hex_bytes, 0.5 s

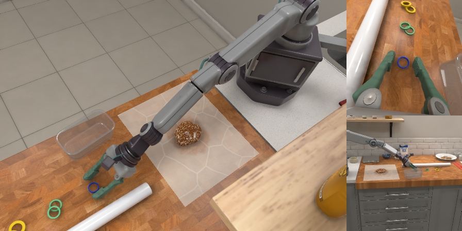R -121 804 315, -66 64 -41, -52 0 85, 44. Camera 823, 10 82 57, 99 -12 0

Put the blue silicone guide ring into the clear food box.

7FF800800801818805D95
